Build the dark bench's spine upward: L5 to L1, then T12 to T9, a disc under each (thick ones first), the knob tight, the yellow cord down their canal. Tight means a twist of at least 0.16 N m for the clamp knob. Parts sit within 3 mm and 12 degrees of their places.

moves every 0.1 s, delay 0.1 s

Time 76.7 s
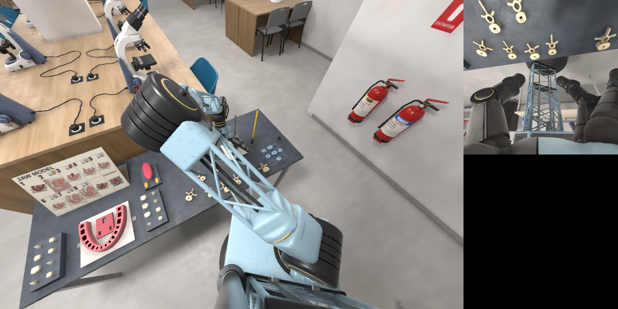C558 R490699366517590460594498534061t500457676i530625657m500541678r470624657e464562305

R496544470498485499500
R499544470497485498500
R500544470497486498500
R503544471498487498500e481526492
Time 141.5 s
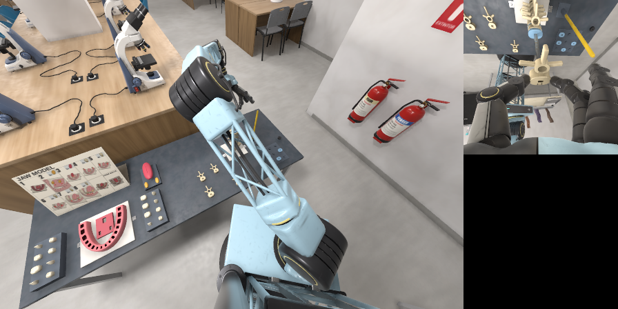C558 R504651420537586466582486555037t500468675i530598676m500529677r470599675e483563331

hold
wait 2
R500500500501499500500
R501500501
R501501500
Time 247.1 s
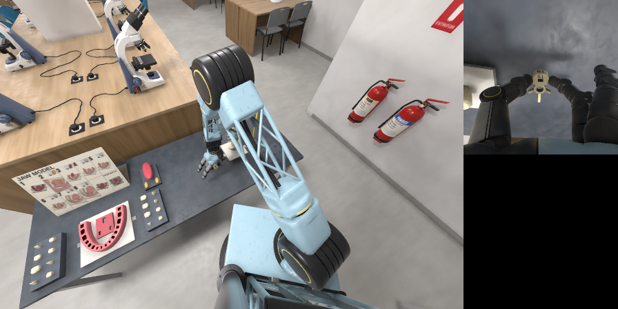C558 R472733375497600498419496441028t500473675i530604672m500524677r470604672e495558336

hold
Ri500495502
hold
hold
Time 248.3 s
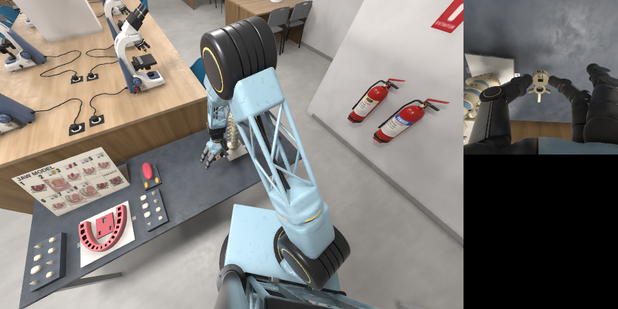C558 R480706383496600500416496445028t500473675i530595676m500524677r470599675e506540325

R514451516500502500500
R513452515500502500500
R513452515500502500500e514481481
R512453516500502499500
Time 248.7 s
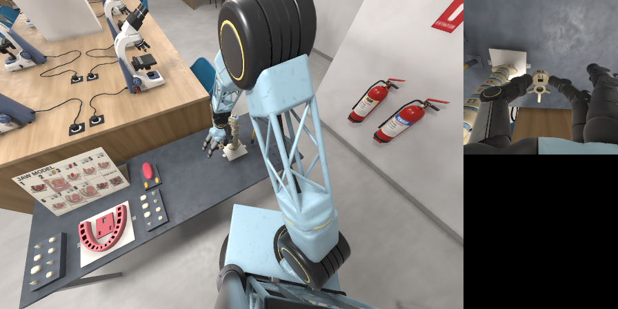C558 R485688389495600501415496448028t500473675i530595676m500524677r470599675e515530317

R512454517
R514455518499501500500
R514455519499501500500
R515456521500501500500
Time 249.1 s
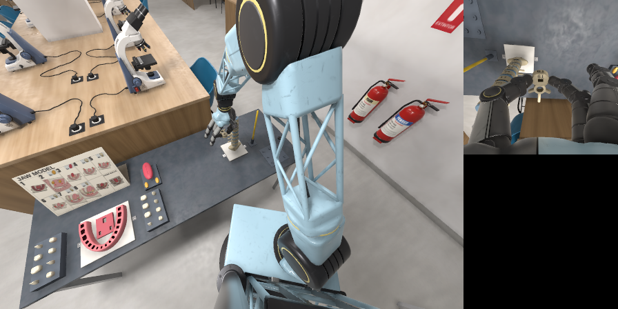C558 R492665397495600501414496449028t500473675i530595676m500524677r470599675e522524311

R516458523e509495494
R517462527500501500500
R520474533
R522487536499501499500
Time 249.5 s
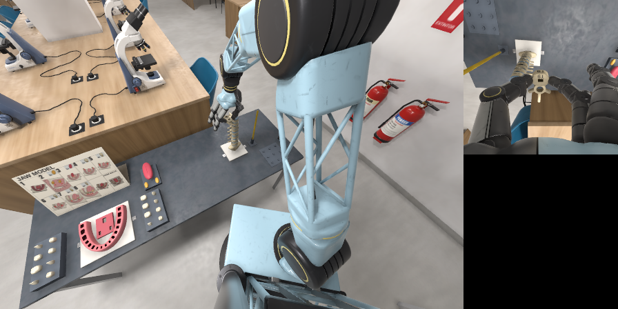C558 R500649409495600501413496450028t500473675i530595676m500524677r470599675e526523311

R519501530499501499500
R512509520
R507509510501501500500
R503505505
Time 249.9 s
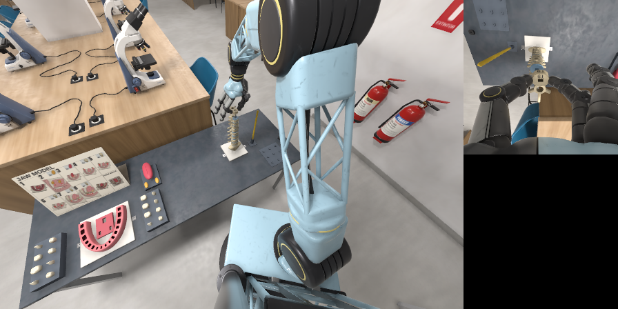C558 R505651418496600500413496451028t500473675i530595676m500524677r470599675e527527318

hold
hold
hold
hold
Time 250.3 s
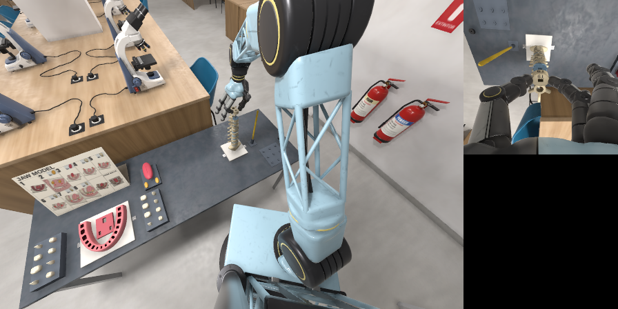C558 R506651419496600501413497452028t500473675i530595676m500524677r470599675e527527319

hold
R500502500
R500504500
R500506500
R500507500
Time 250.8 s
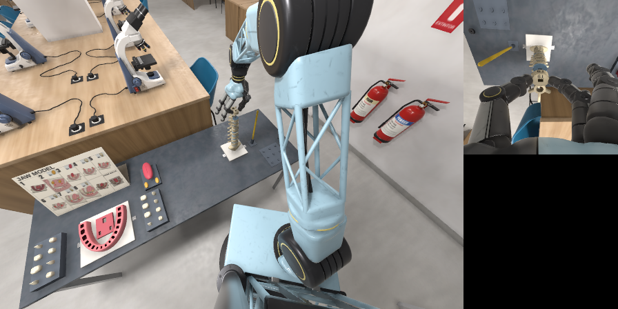C558 R505653419496600501413497452028t500473675i530595676m500524677r470599675e526527319

R500508500
R500509500
R500509499
R501508499
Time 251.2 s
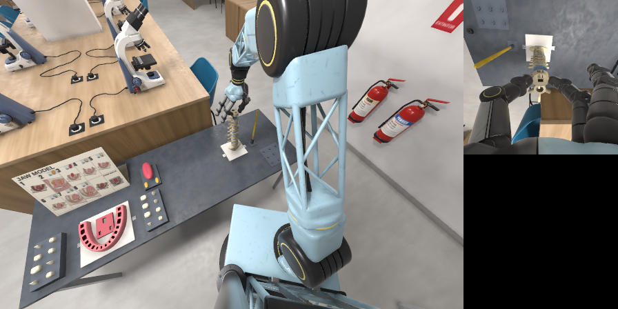C558 R505657419496600501413497452028t500473675i530595676m500524677r470599675e526529321

R501505500
R500503500
hold
hold
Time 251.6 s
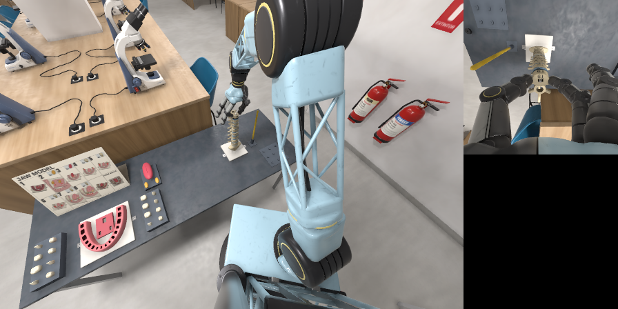C558 R505659419496600501413497452028t500473675i530595676m500524677r470599675e526529322

R501502500
R501504500
R501505500
R500503499
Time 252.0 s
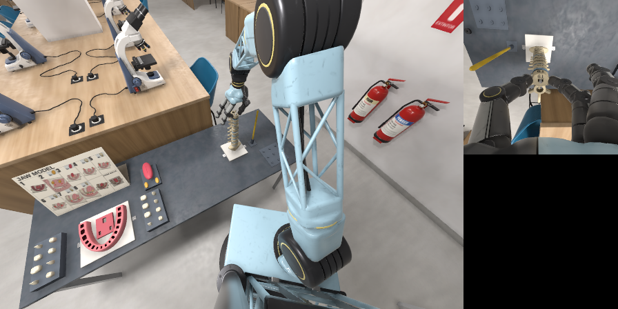C558 R506660419496600501413497452028t500473675i530595676m500524677r470599675e526530322

R500501499
hold
hold
Rt500507498m500490497
R500499499t500499500m500499500
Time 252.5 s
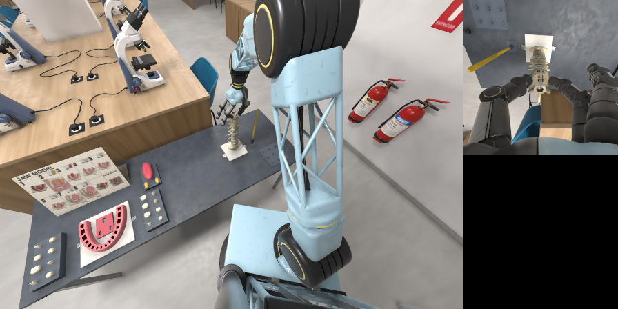C558 R505660419496600501413497452029t500472675i530595676m500525677r470599675e526530322

Rm500501500
Rt500499500
Rm500501500
Rt500499500
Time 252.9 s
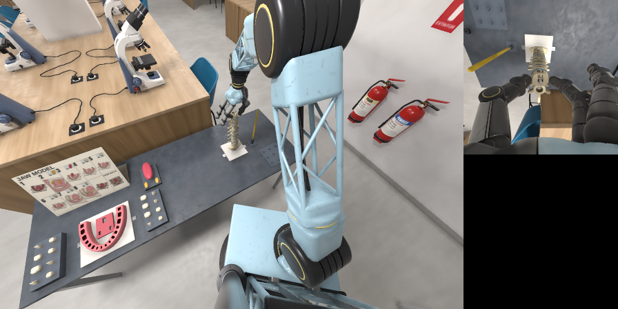C558 R505660419496600501413497452033t500470675i530595676m500526678r470599675e526529322

Rt500495500i500502499m500505500r500502499
Rt500490500i500515492m500510500r500513492
Rt500490500i500517491m500510500r500515491
Rt500494500i500516490r500514490
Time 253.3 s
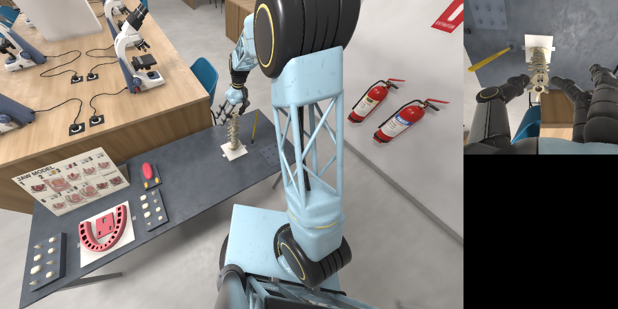C558 R505660419496600501413497452048t500463676i530607670m500534678r470609669e526529322

Ri500515489r500511491
R501498500i500513490r500509492
R501492501i500509493r500512490e497498497
R502485499i500505496
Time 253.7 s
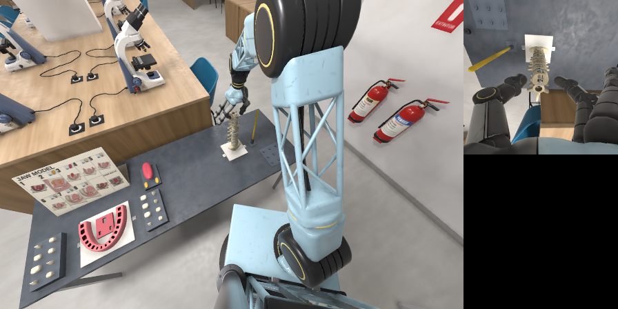C558 R506659419496600501413497452053t500461676i530622659m500537678r470618663e525529321

R509482491500497500500
R521485483500494500500r500503497
R534499481501492500500
R542516485501492500500
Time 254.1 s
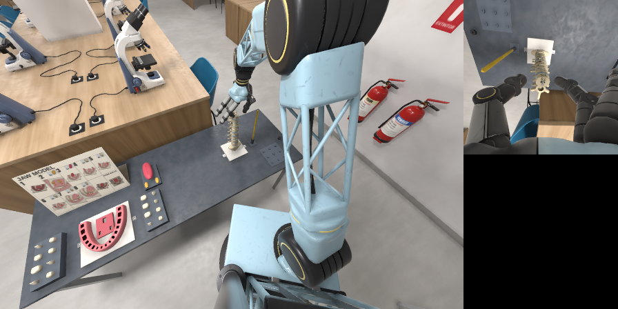C558 R514654414496600501417497445053t500461676i530624657m500537678r470625657e531524316

R544529494500492499500
R543533504500493499500e512509518
R541535510500494500500e510514524
R540536513500496500500e512517528
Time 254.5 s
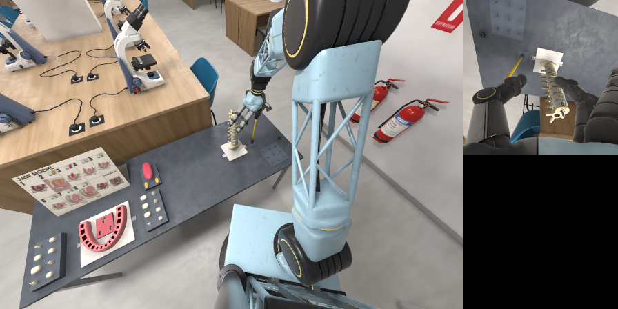C558 R535670415496600501424497436053t500461676i530624657m500537678r470625657e537527322

R539535517500496499500
R537536519501496499500
R535537520501497499500
R535538520501497499500
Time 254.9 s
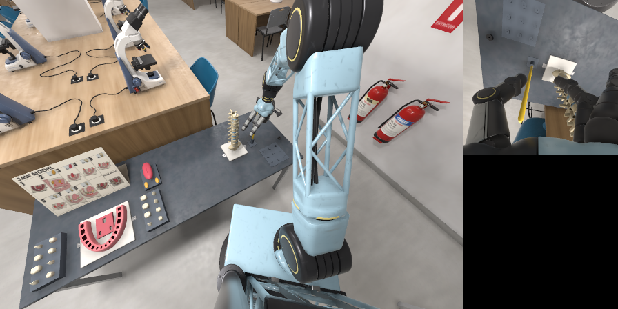C558 R551686423497600501427498432053t500461676i530624657m500537678r470625657e544537336

R534538521501497499500
R533538520501497500500e515529530
R533537521501498500500e516530528
R535536522501498499500
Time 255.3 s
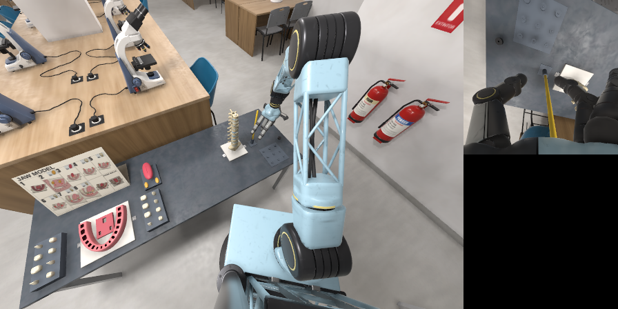C558 R565702432498600501430499429053t500461676i530624657m500537678r470625657e551550350

R536537522501497499500
R536538522501497499500
R535538521501497499500
R534538520501497499500
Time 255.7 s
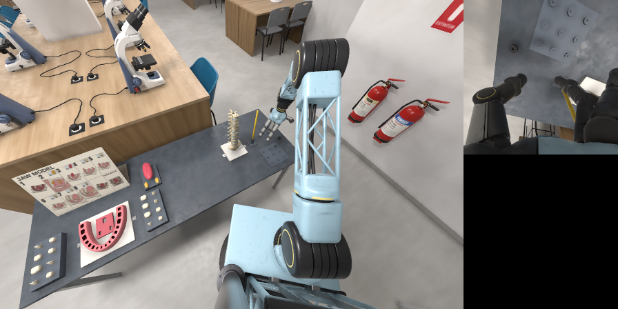C558 R579717441499600500433499426053t500461676i530624657m500537678r470625657e561565361

R535538519501497499500e519539520
R535538518501497499500
R529534516501498499500
R522527512501498499500e523527508
